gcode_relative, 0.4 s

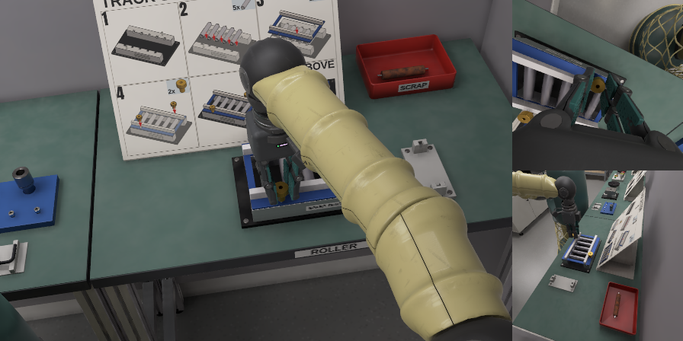R 619 -28 936, 0 0 -100, -91 42 0, 22. Camera 219 -543 1700, 38 55 -74, 77 -63 -7

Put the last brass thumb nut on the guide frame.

G91 G1 X0.0 Y0.0 Z0.0 A0.0 B0.0 C-25.3 S13.2
